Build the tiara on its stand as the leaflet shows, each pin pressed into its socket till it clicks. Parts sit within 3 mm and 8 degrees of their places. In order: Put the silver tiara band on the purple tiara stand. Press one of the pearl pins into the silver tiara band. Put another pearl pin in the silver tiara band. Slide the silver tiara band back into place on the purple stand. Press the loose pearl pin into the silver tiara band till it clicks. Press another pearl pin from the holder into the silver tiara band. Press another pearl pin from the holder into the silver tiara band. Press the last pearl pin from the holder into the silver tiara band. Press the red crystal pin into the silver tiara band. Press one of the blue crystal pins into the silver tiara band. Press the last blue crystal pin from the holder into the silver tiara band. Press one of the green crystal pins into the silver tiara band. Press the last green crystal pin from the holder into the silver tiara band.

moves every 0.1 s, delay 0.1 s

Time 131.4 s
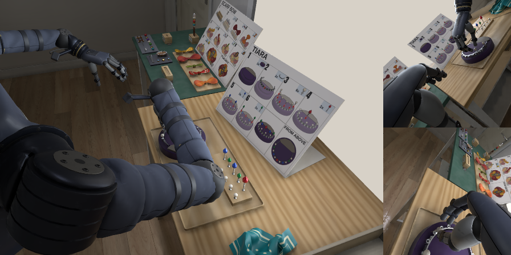C541 R474662448505600500489500599017t515531625i524563625m506563625r490540566l478540559e506625350 L421647490534594492409535522096t515512623i521394624m504394625r487393622l472396602e333591446

Rl501500501
hold
hold
R500501503
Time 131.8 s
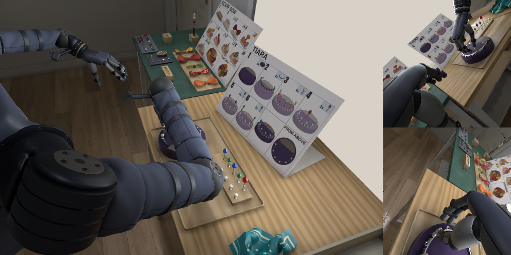C541 R474662449505600500489500599016t515531624i524562625m506563625r490540566l479539560e505624351 L421647490534594492409535522096t515512623i521394624m504394625r487393622l472396602e333591446

R499502505
R500502503
R501503500
R502503498
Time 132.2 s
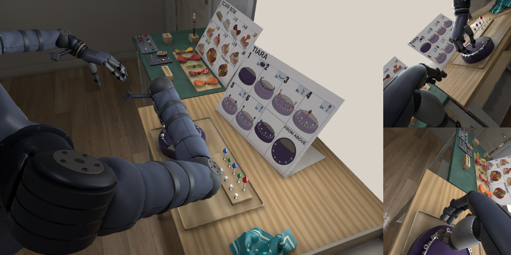C541 R474662450505600501489500599016t515531624i524562625m506563625r490540566l479539560e504624352 L421647490534594492409535522096t515512623i521394624m504394625r487393622l472396602e333591446

R503504497
Rt500499500
R501504499
hold
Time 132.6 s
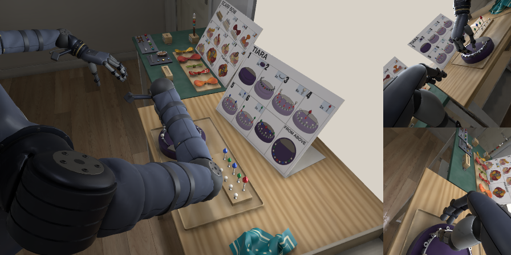C541 R474663450505600501489500599016t515532624i524562625m506563625r490540566l479539560e505625352 L421647490534594492409535522096t515512623i521394624m504394625r487393622l472396602e333591446

hold
R500503498
R500504497
Rt501499500
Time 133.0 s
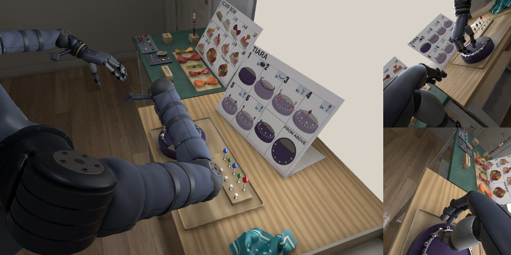C541 R474663449505600501489500599016t514532624i524562625m506563625r490540566l479539560e505625351 L421647490534594492409535522096t515512623i521394624m504394625r487393622l472396602e333591446

R500505498
hold
hold
Rt502498501
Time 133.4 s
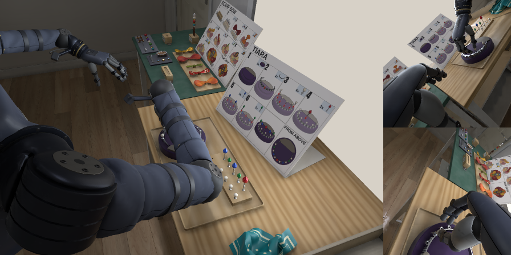C541 R474663449505600501489500599015t514532624i524562625m506563625r490540566l479539560e505625351 L421647490534594492409535522096t515512623i521394624m504394625r487393622l472396602e333591446

hold
hold
R499504499t502498501
hold
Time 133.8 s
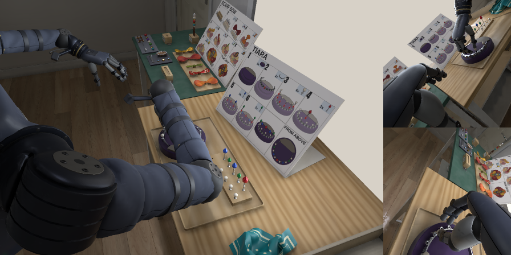C541 R474663449505600501489500599015t515532624i524562625m506563625r490540566l479539560e505625351 L421647490534594492409535522096t515512623i521394624m504394625r487393622l472396602e333591446

R499506498
R500507498t501497501
hold
hold
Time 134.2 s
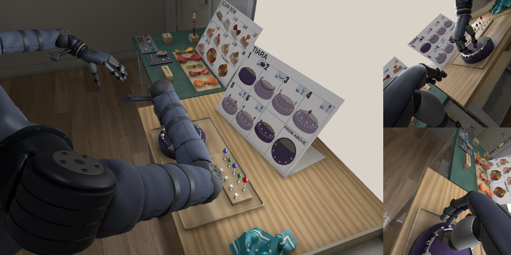C541 R474663449505600501489500599016t516532624i524562625m506563625r490540566l479539560e505625351 L421647490534594492409535522096t515512623i521394624m504394625r487393622l472396602e333591446

hold
Rt500497501
hold
hold
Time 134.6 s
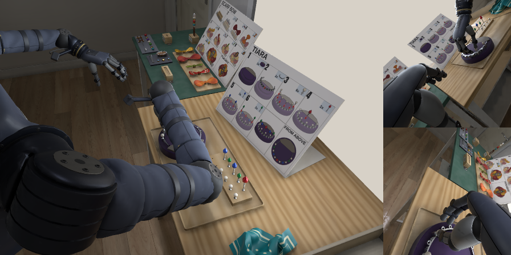C541 R474664449505600501489500599017t516531624i524562625m506563625r490540566l479539560e505625350 L421647490534594492409535522096t515512623i521394624m504394625r487393622l472396602e333591446

hold
Rt500499501
hold
R500505500
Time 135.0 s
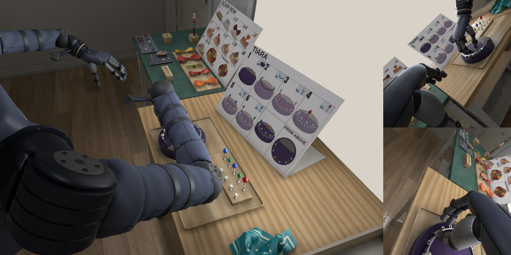C541 R474664448505600501489500599017t515531625i524562625m506563625r490540566l479539560e505625350 L421647490534594492409535522096t515512623i521394624m504394625r487393622l472396602e333591446

R500505501
R500505501
R501506501t500499500
hold
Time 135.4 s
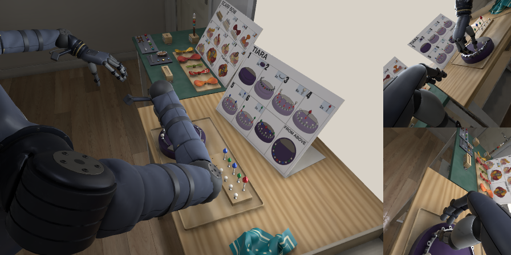C541 R474664449505600501489500599017t515531625i524562625m506563625r490540566l479539560e505625351 L421647490534594492409535522096t515512623i521394624m504394625r487393622l472396602e333591446

hold
hold
R501507500
R501508499
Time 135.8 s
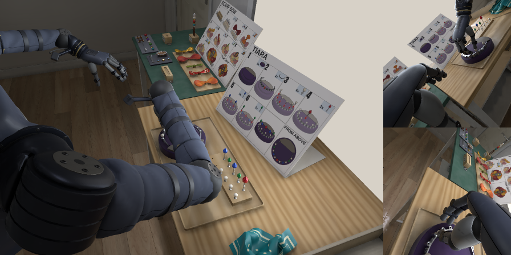C541 R474664449505600501489500599016t515531625i524562625m506563625r490540566l479539560e504625351 L421647490534594492409535522096t515512623i521394624m504394625r487393622l472396602e333591446

hold
R501508499
hold
Rt501498500
R501507500
R500503501
R500499501
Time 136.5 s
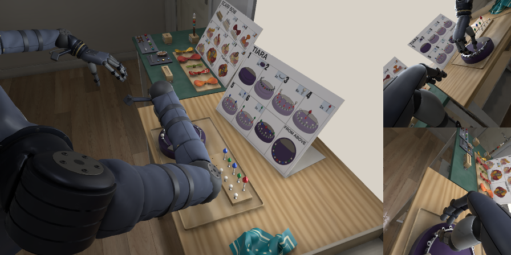C541 R474664449505600501489500599016t514531624i524562625m506563625r490540566l479539560e504625351 L421647490534594492409535522096t515512623i521394624m504394625r487393622l472396602e333591446

R501498498t502499501
R501499494
R501502492t501500500
R501504493t499501499
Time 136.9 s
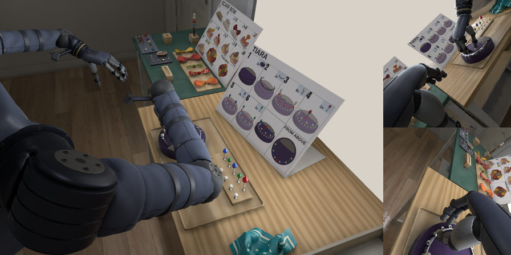C541 R474664448505600500489500599018t516530625i524562625m506563625r490540566l479539560e505626350 L421647490534594492409535522096t515512623i521394624m504394625r487393622l472396602e333591446

R501506495
R501507497t499501500
hold
R500502499
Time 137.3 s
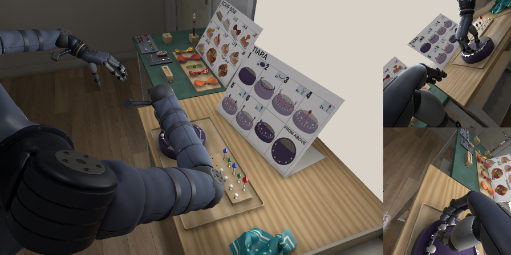C541 R474666446505600500489500599017t515531624i524562625m506563625r490540566l479539560e506627348 L421647490534594492409535522096t515512623i521394624m504394625r487393622l472396602e333591446

Rt500503500i500497500m500497500
Rt500505500i500496500m500496500
Ri500496500m500496500
Rt500504500i500496500m500496500
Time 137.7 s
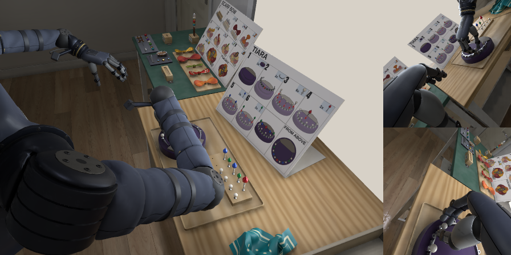C541 R474667446505600500489500599012t515534624i524560625m506561625r490540566l479539560e505627348 L421647490534594492409535522096t515512623i521394624m504394625r487393622l472396602e333591446

Rt500503499i500499500m500499500l500500499
Rt500506498i500498499m500498499r500500497l500500497
R500499500t500506498i500498499m500497499
R500498500r500500497l500500497
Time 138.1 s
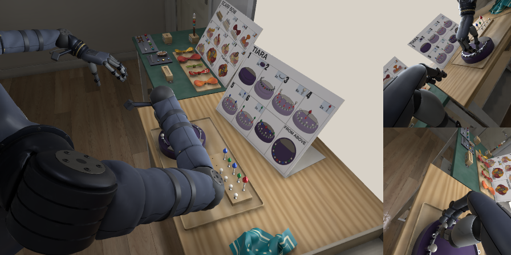C541 R474667446505600500489500599004t515538624i524557625m506558625r490540565l479540559e505627348 L421647490534594492409535522096t515512623i521394624m504394625r487393622l472396602e333591446

R500497500r500500497l500500498
Rr500500497l500500498
Rt500501500m500500499l500501498
Rr500501498
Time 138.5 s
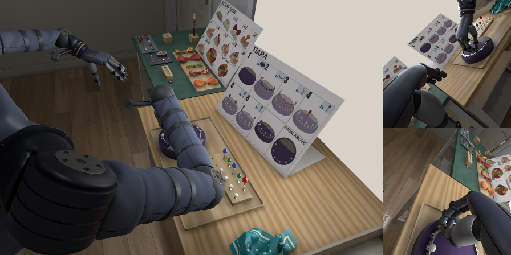C541 R474666446505600501489500599000t515541623i524556624m506555624r490540561l479540555e506627348 L421647490534594492409535522096t515512623i521394624m504394625r487393622l472396602e333591446

Rl500501499
hold
R500498500m500499500r499501499
R500497500t500502499
hold
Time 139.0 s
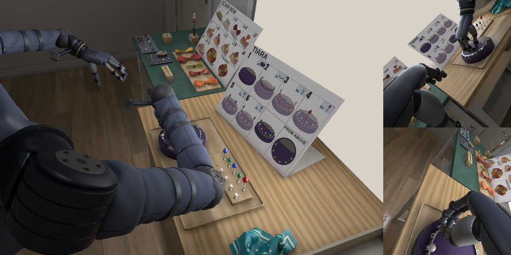C541 R474665446505600501489500599000t515541623i524555624m506556624r490542559l479541554e506627348 L421647490534594492409535522096t515512623i521394624m504394625r487393622l472396602e333591446

Rt500501500
Rt500499501m500500501r500500501
hold
Rt500499500l500500501
Rt500498500i500502501m500502500r500500502l500500502
Rt500494501i500504501m500504500r500500503
Rt500492501i500505501m500505500r500501504l501498504
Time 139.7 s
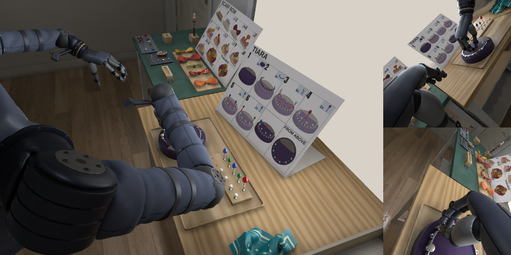C541 R474665446505600501489500599001t515540623i524556625m506557625r490542561l479541555e506627348 L421647490534594492409535522096t515512623i521394624m504394625r487393622l472396602e333591446

Rr500500502
Ri500502500r500500502l500499503
Ri500501500
R501502500r500499501
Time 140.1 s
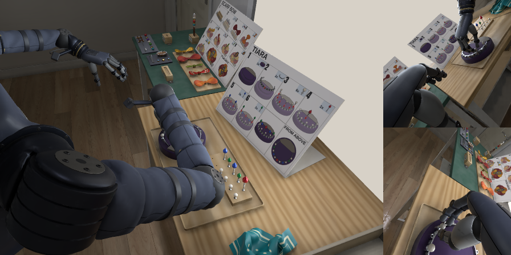C541 R474665446505600501489500599013t515533624i524561625m506561625r490542564l479539559e506627348 L421647490534594492409535522096t515512623i521394624m504394625r487393622l472396602e333591446

R501504500r500499501
R500505499
R500503499r500499501
hold
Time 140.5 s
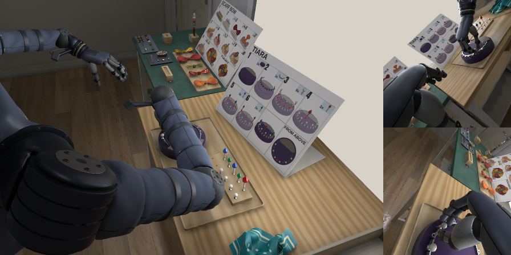C541 R474667446505600500489500599013t515533624i524561625m506561625r490541565l479539559e506627348 L421647490534594492409535522096t515512623i521394624m504394625r487393622l472396602e333591446

hold
Rt500504500i500495500m500496500
R500500500
Rt500504500m500496500
R500500500t500503499i500498499m500499499
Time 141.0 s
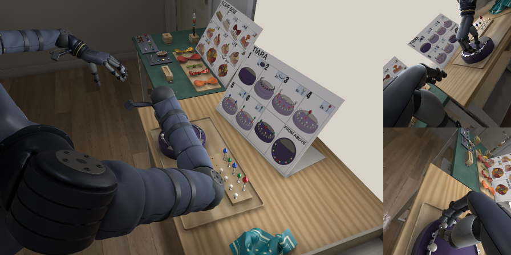C541 R475667446505600500489500599006t515536624i524557626m506558625r490540566l479539559e506627347 L421647490534594492409535522096t515512623i521394624m504394625r487393622l472396602e333591446

Rt500507498i499497499m500498499r500500497l500500498
hold
Rr500500497l501500497
Ri500497499m500498499r500500497
Rm500497499l501501498
Rr500500497l500500498
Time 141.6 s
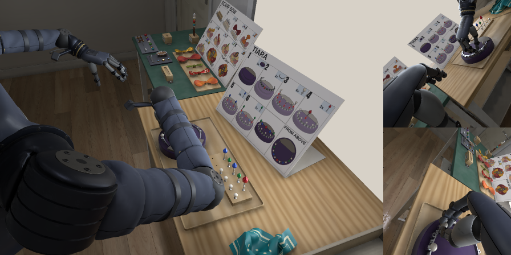C541 R475667446505600500489500599003t515538624i524556625m506557624r490540562l479539556e505627347 L421647490534594492409535522096t515512623i521394624m504394625r487393622l472396602e333591446

Rl500500498
R500499500r500501498l500500498
R500498500
R500497500
Rt501504499r500501499l500501499
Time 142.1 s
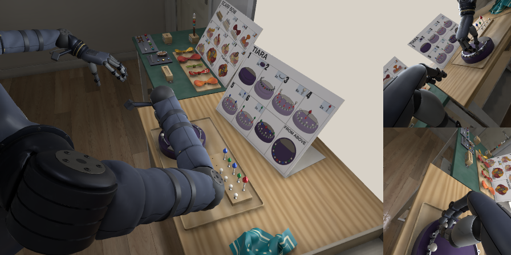C541 R475666446505600500489500599002t515538624i524555625m506556624r490541559l479540553e506627348 L421647490534594492409535522096t515512623i521394624m504394625r487393622l472396602e333591446

Rt501503499i499499500m500499500l500501500
Rr500501500
Rr500500501l500500501
Rm500498499
R499501498
hold
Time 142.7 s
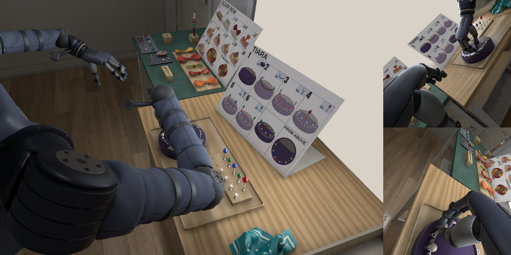C541 R475666446505600501489500599003t515538624i523555625m506556625r490542559l479540554e506627348 L421647490534594492409535522096t515512623i521394624m504394625r487393622l472396602e333591446

R500502498t501504499i500498499
Rt500502500i500499500m500499500
R500501500t499500500i500501500m500500501
Rt500497500i500502500m500502500
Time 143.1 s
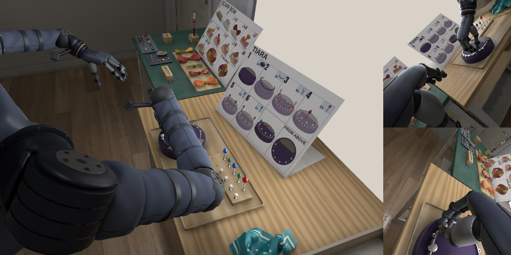C541 R474667445505600501489500599001t515539624i523555625m506556625r490542559l479540554e506628347 L421647490534594492409535522096t515512623i521394624m504394625r487393622l472396602e333591446

R500500500t500496500i500504500m500504500
Rt500495500i500506500m500505500r500499502l500499502
Rt500495500m500505500r500499504l500499504
Rm500503500r500499505l500499504
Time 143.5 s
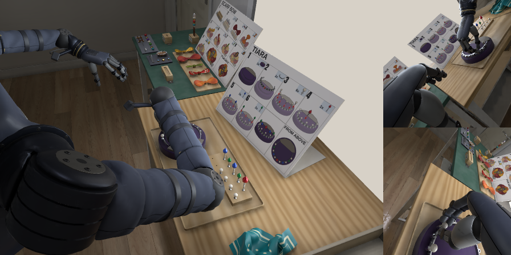C541 R474667445505600501489500599011t515534624i523560625m506560625r490541560l479540555e506628347 L421647490534594492409535522096t515512623i521394624m504394625r487393622l472396602e333591446

Rr500499504l500500503
Rr500500503l500500502
R500498500
R500494500r500500501
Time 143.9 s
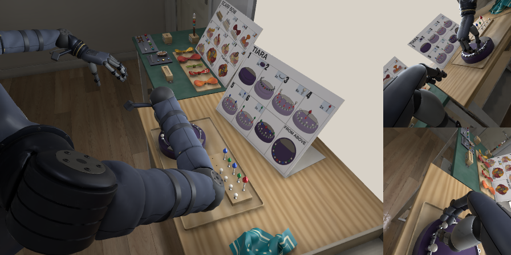C541 R474667445505600500489500599015t515532624i523562625m506562625r490540565l479539559e506628347 L421647490534594492409535522096t515512623i521394624m504394625r487393622l472396602e333591446

R500488500
R507485494500501498500
R518486483500502496500e518494486
R529490473501502495500
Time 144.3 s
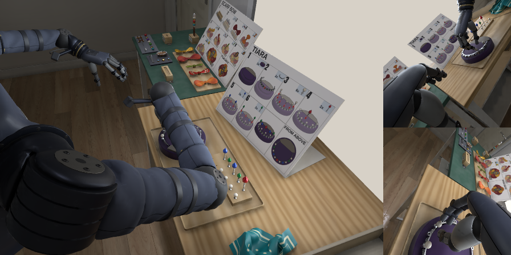C541 R476662443507600501490500600015t515532624i523562625m506562625r490540566l479539559e507626347 L421647490534594492409535522096t515512623i521394624m504394625r487393622l472396602e333591446

R535495466502503494500
R538500463501503494500
R539504463501503493500
R539505464501503493500
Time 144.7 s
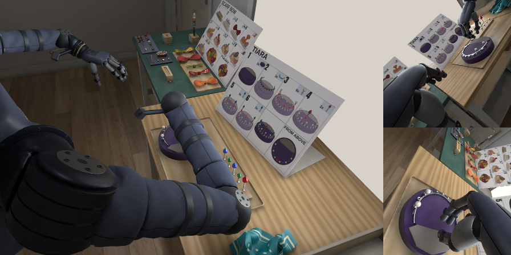C541 R492660429516599503494498600015t515532624i523562625m506562625r490540566l479539559e517626333 L421647490534594492409535522096t515512623i521394624m504394625r487393622l472396602e333591446

R538505464501504493500
R538504464501504493500
R538505464501503493500e515489458
R535506467501503494500
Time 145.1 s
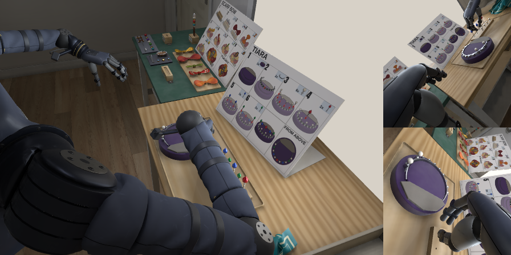C541 R509662413527596504499496600015t515532624i523562625m506562625r490540566l479539559e524624314 L421647490534594492409535522096t515512623i521394624m504394625r487393622l472396602e333591446

R530505473501502495500
R522504480501502496500
R515503487
R508502493500501498500
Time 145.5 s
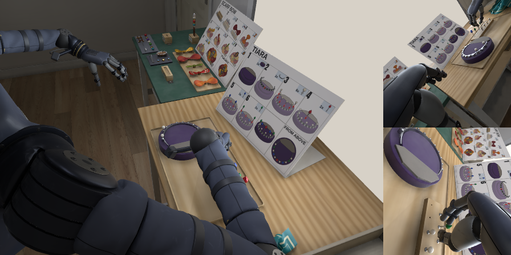C541 R521664402534594504502495600015t515532624i523562625m506562625r490540566l479539559e528620299 L421647490534594492409535522096t515512623i521394624m504394625r487393622l472396602e333591446

R503501497
hold
hold
R501505500
R501512501
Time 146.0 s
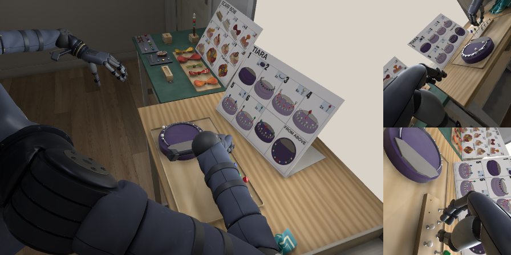C541 R523664400535594504503495600015t515532624i523562625m506562625r490540566l479539559e528619297 L421647490534594492409535522096t515512623i521394624m504394625r487393622l472396602e333591446

R500516501
R500516501
R500513500
R500509499
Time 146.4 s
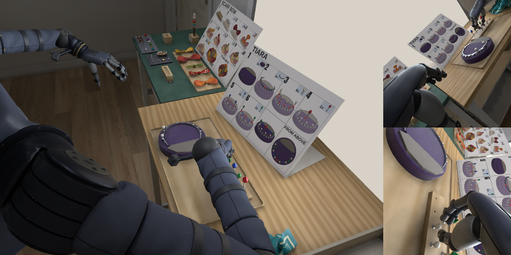C541 R523670401535594504503495600015t515532624i523562625m506562625r490540566l479539559e527621297 L421647490534594492409535522096t515512623i521394624m504394625r487393622l472396602e333591446

hold
R500501500
R500500500t500502500i500497500m500496500
Rt500503500i500496500
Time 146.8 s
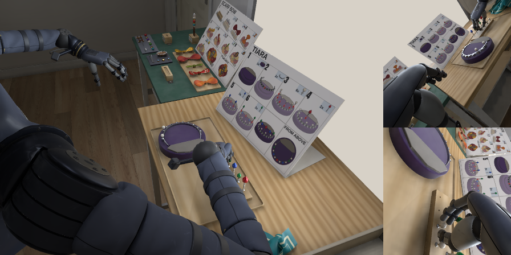C541 R523673401535594504503495600015t515532624i523562625m506562625r490540566l479539559e526622297 L421647490534594492409535522096t515512623i521394624m504394625r487393622l472396602e333591446

Rm500496500
Rt500503501i500496500m500497500
hold
Rt500503500m500498500
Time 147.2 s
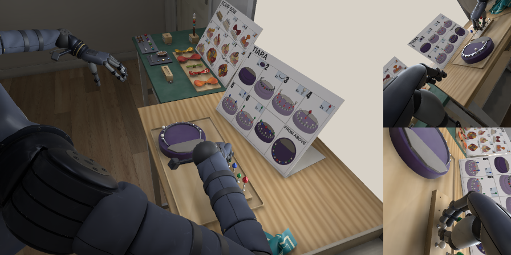C541 R523673401535594504503495600008t515535624i523558625m506558625r490540566l479539559e526622297 L421647490534594492409535522096t515512623i521394624m504394625r487393622l472396602e333591446

Rm500498499r500500499
Rt500503498r500500497l500500498
Rt500504498i500497499m500497499
Rt500504499m500498500r500500497l500500497
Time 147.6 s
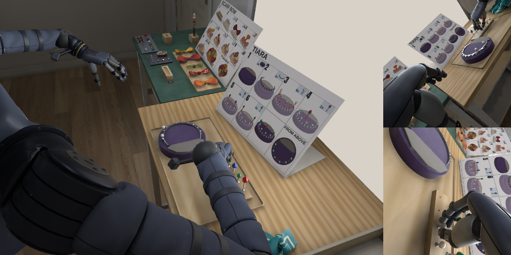C541 R523673401535594504503495600005t515536624i523557626m506556625r490540565l479539559e526622297 L421647490534594492409535522096t515512623i521394624m504394625r487393622l472396602e333591446

Rr500501498l500501498
Rr500501498
hold
Rt500503499
Rt500501500i500499500m500499500
Rt500499500i500501500m500501500r500500501
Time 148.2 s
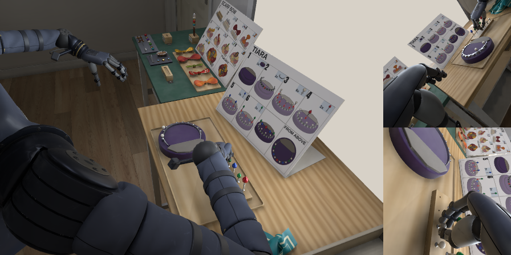C541 R523673401535594504503495600004t515536624i524556625m506556625r490541561l479540556e526622297 L421647490534594492409535522096t515512623i521394624m504394625r487393622l472396602e333591446

Rt500498500i500502500m500502500
Rt500497500i500504500m500504500
Rt500497500
Rt500499500i500503500m500504500r500499501l500499501
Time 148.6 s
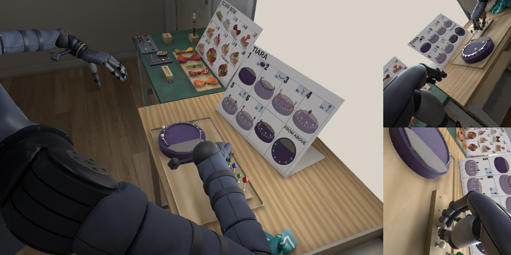C541 R523673401535594504503495600009t515534624i524558625m506558625r490541562l479540556e526622297 L421647490534594492409535522096t515512623i521394624m504394625r487393622l472396602e333591446

Rr500500502l500499502
Rr500500502l500499503
R500501500r500500503
R500502500t500499500l500500502
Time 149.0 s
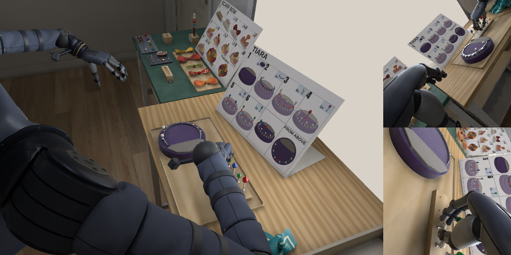C541 R523673401535594504503495600013t515533624i524561625m506561625r490541564l479539558e526622297 L421647490534594492409535522096t515512623i521394624m504394625r487393622l472396602e333591446

hold
hold
Rt500504500i500496500m500496500
Rt500505500i500495500m500495500
